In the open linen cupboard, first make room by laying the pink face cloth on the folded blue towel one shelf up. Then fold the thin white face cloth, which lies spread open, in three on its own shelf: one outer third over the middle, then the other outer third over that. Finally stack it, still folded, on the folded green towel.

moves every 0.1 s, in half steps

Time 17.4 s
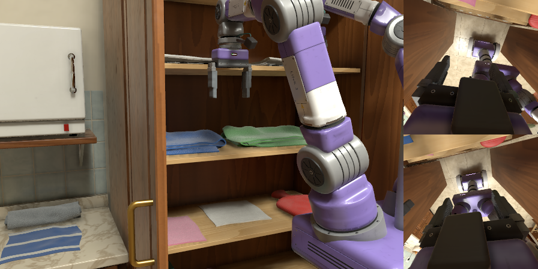C508 R587488528500600500593500538094e642467494 L521509495500600500593500538094e545466426

hold
R500506500 L500506500
R500518500e500518500 L500518500e500518500
R500534500e500536500 L500534500e500536500
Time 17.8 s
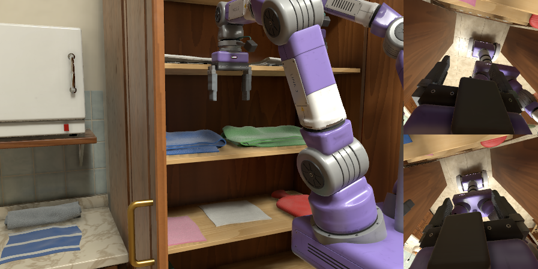C508 R587491528500600500593500538094e642468494 L521512495500600500593500538094e545467426

R500548500e503542499 L500546500e500544500
R500550500e506540499 L500550500e501542498
R500546500e503540499 L500546500e501540498
R500540500e500540500 L500540500e500540500
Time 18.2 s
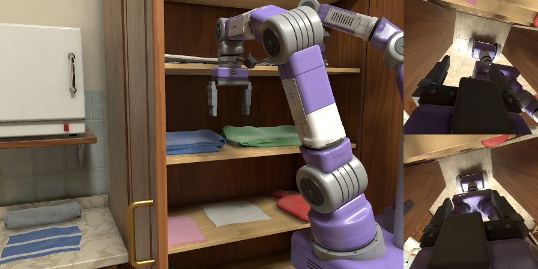C508 R587501528500600500593500538094e643478494 L521522495500600500593500538094e546476425

R500534500e497540501 L500534500e499540502
R500522500e491538504 L500522500e499536502
hold
R500500500
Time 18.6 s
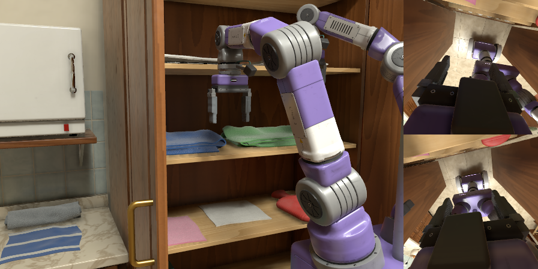C508 R587505528500600500593500538094e642485494 L521526495500600500593500538094e545484426

hold
hold
hold
L488518511510492506500
L478536524521486511500
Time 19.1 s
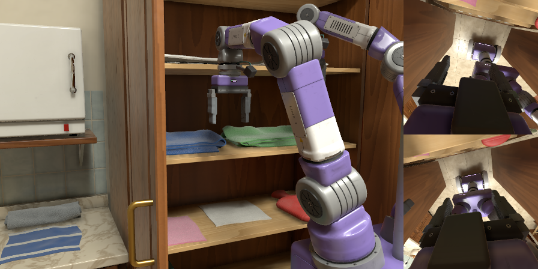C508 R587505528500600500593500538094e642485494 L520528496498600503592501540094e546483425

L473542528526484514500
L472542529525484516500
L470542528525484516500
L468542527526484514500
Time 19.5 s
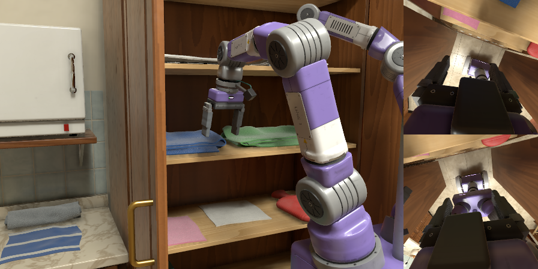C508 R587505528500600500593500538094e642485494 L514538502485597521586502551094e548483420

L468546525526484514500
L463550521524484515500
L460554518517490511500
L457560515510496506500
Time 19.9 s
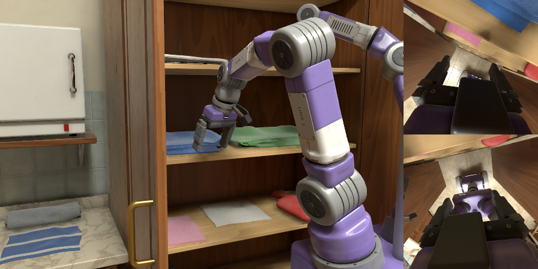C508 R587505528500600500593500538094e642485494 L506549507473590535580501560094e548483418

L454566513505502503500
L451572509502504501500
L449576506500506500500
L446578506500506500500
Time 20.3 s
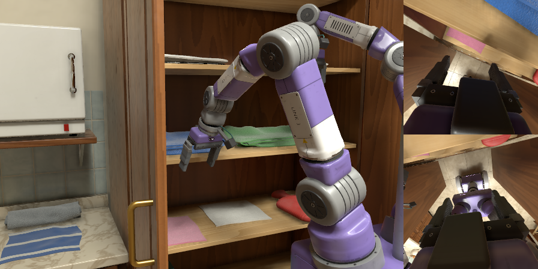C508 R587505528500600500593500538094e642485494 L497562510473589537581500559094e543484426

L446580506500506500500
L451582507502506501500
L457584508507506504500
L464586512512506507500
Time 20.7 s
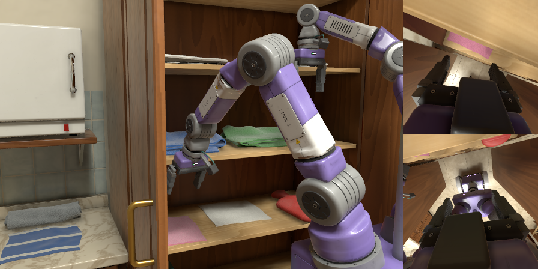C508 R587505528500600500593500538094e642485494 L485583512474588540584500554094e534488437

L473588516517506511500
L479588518522508514500
L485590516524508515500
R500500500 L489584517525508513500
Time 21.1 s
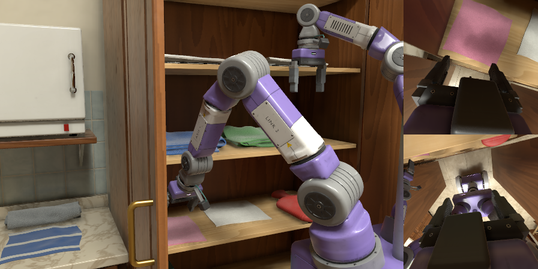C508 R587505528500600500593500538094e642485494 L480600515470580552586500550094e523496447

L495552511
L500516504505502503500
L502500501
hold
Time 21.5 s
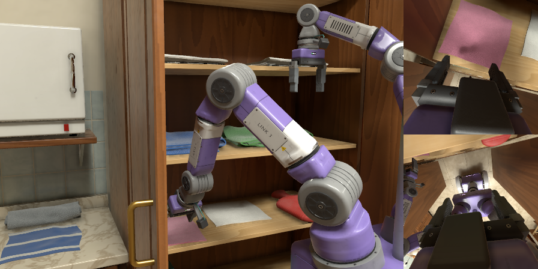C508 R587505528500600500593500538094e642485494 L479609517468573560588500547094e519501450

L498504506
L486516536500504500500
L477530566502510501500
L473538580502512501500
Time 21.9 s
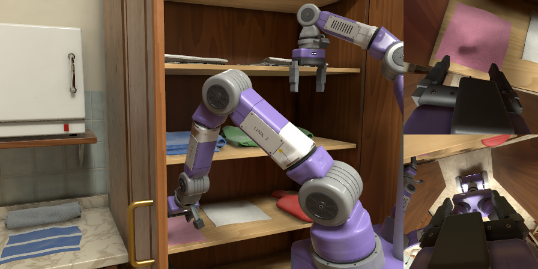C508 R587505528500600500593500538094e642485494 L477611522469573561589500545094e515506455

L474538583503512499500
L475536581503512499500
L474534578503512502500
L476534572503512502500
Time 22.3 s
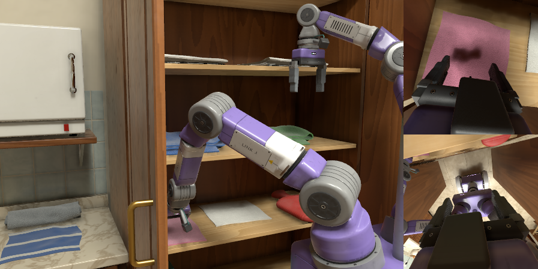C508 R587505528500600500593500538094e642485494 L471621543475571566593500536094e507521462

L479532563502510501500
L484528540
L492524521
L497522512
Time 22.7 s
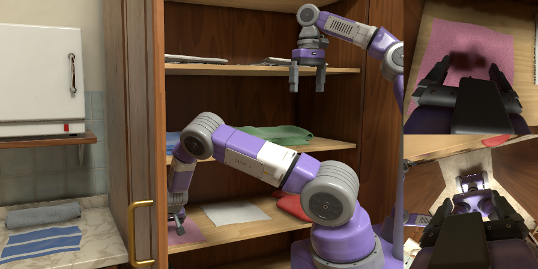C508 R587505528500600500593500538094e642485494 L467627552478571567595500531094e502533465

L497520508
L498512503
L500506500500502500500
L500506500
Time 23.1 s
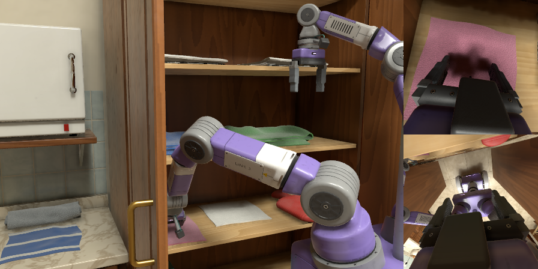C508 R587505528500600500593500538094e642485494 L467629553478570568595500531094e502535466

hold
L501506498498500499490
L501506498500500500490
L500506496500500500490
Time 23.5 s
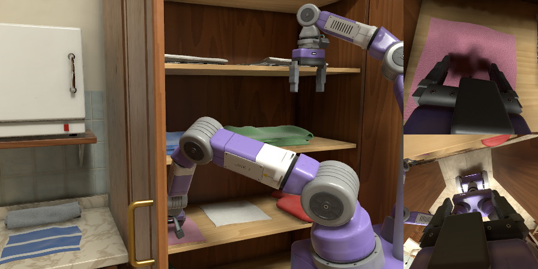C508 R587505528500600500593500538094e642485494 L467629553478570568595500531093e502535466

L503508492
L503508492498500499490
L504506490498500499490
L504508490498500499490
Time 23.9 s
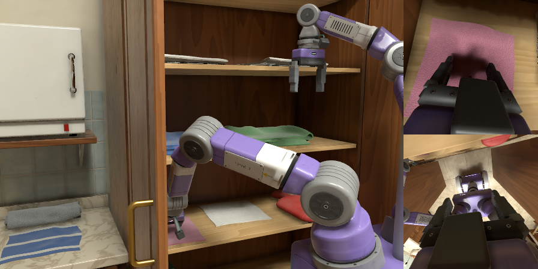C508 R587505528500600500593500538094e642485494 L467629553478570568595500531080e502535465

L503508492498500499490
L503508492497500498490
L504508490497500498490
L504508490498498499490
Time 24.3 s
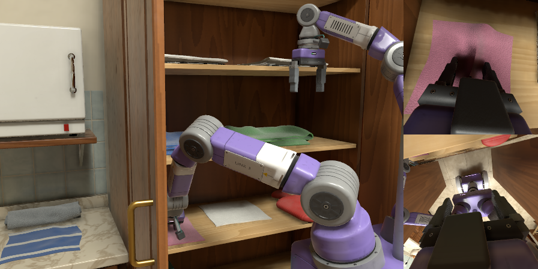C508 R587505528500600500593500538094e642485494 L468629551478570568595500531055e502534465

L504506490498498499490
L504508490498500499490
L503508492498500499490
L503506492498500499490
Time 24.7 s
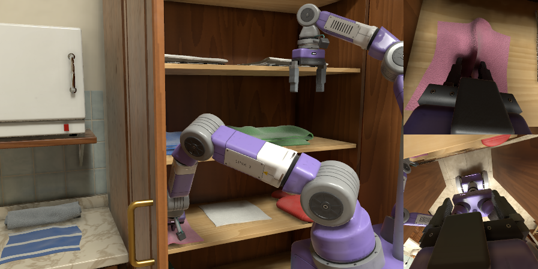C508 R587505528500600500593500538094e642485494 L468629550478570568595500531035e502533465

L503506492496500500490
L502506494496500500490
L502506497498500499490
L499506497498500499490
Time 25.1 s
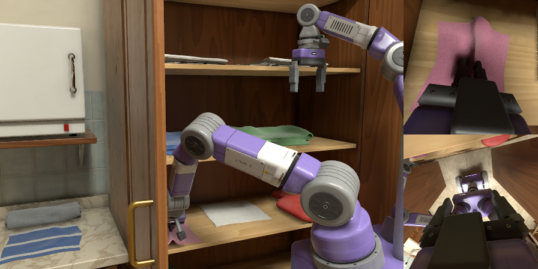C508 R587505528500600500593500538094e642485494 L468629550478570568595500531016e503532465

L499506497498500499490
L501506498498500499492
L501506498498500499494
hold
hold
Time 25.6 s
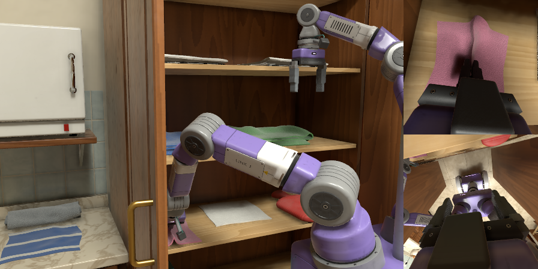C508 R587505528500600500593500538094e642485494 L468629550478571567595500531008e503533465

L511482479500494500500
L523456460498490499500
L529436454498490499500
L533434448496492500500
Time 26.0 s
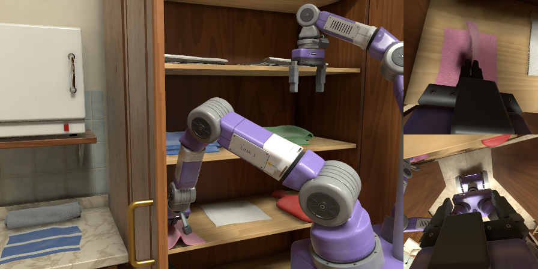C508 R587505528500600500593500538094e642485494 L473621543475571566593500536008e508520464

L537434441492496497500
L541430439489498495500
L541428436487500494500
L541426436489502495500
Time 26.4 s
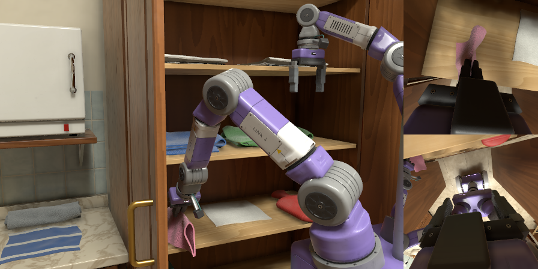C508 R587505528500600500593500538094e642485494 L481606530475576560593500538008e518503453

L539426435487504494500
L538424436483506494500
L534420439481508493500
L533418440479510492500
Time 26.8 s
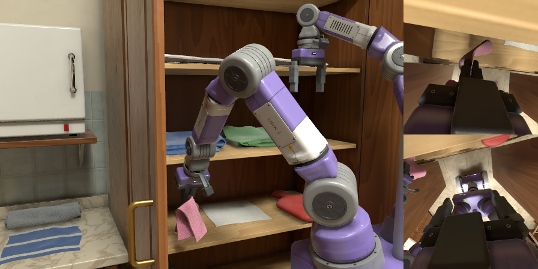C508 R587505528500600500593500538094e642485494 L489589516481583552594501534008e527492434

L528416449481512493500
L524410458485512493500
L517404470497510498500
L509398482511506502500e580472482
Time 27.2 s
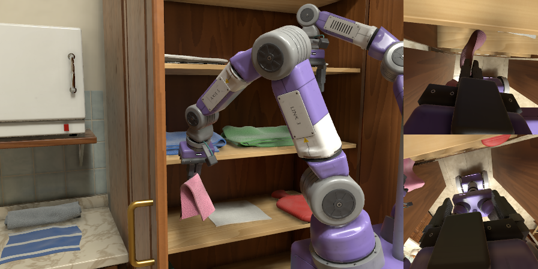C508 R587505528500600500593500538094e642485494 L494569506487588545596500527008e544484428

L503396488515504502500
L499392494517504504500
L497394498516504505500
L496398502514504504500
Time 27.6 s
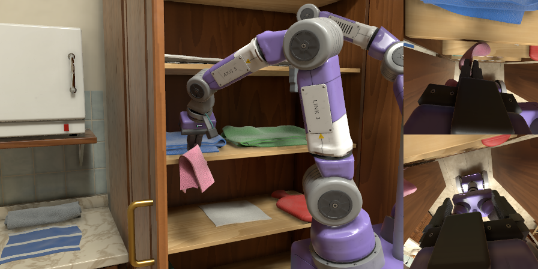C508 R587505528500600500593500538094e642485494 L494546504486582556597500525008e557480423

L491408511517504504500
L484418525521502504500
L475434543526498507500
L467446560532496509500
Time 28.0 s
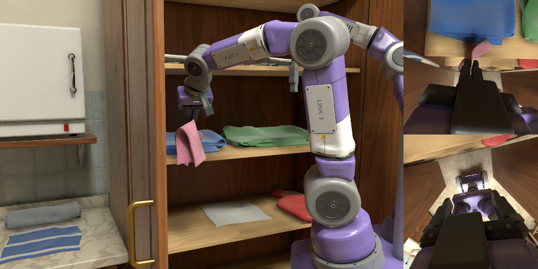C508 R587505528500600500593500538094e642485494 L492529508484573566597500524008e558480422

L462456571534496510500
L459466580532496509500
L458478585528496508500
L457488586522496507500
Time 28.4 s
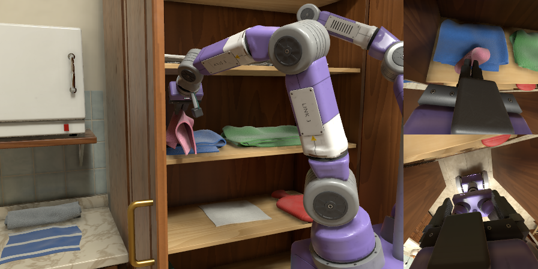C508 R587505528500600500593500538094e642485494 L483520524477554581596500527008e548483425

L456496588516496505500
L455504593512496503500
L454510594511496502500
L455512593510496504500
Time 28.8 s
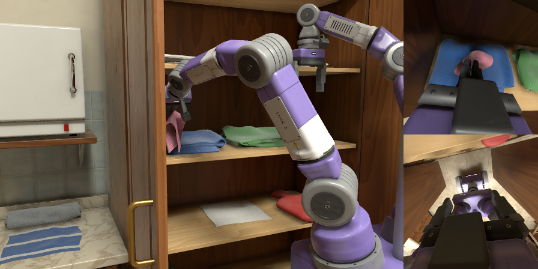C508 R587505528500600500593500538094e642485494 L472520547473544586595500530008e532489436

L459512590511496505500
L466514587510496504500
L484522577503496502500
L505530567496498500500
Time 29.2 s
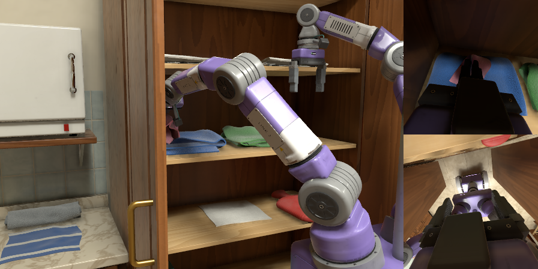C508 R587505528500600500593500538094e642485494 L465524565470539587595500532008e523498451

L526536552490498496500
L540540542487498494500
L545540533484500495500
L546540529484500495500
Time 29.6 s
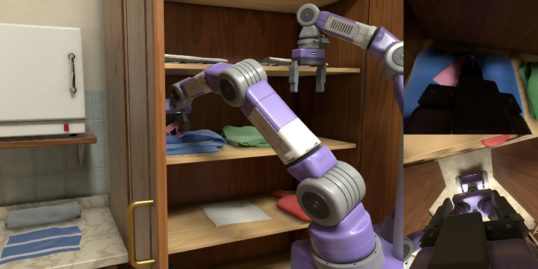C508 R587505528500600500593500538094e642485494 L473532576472548583595500532008e526499462

L544538523483500494500
L542534520483500494506
L530524512488500497500
L516514505494500498525
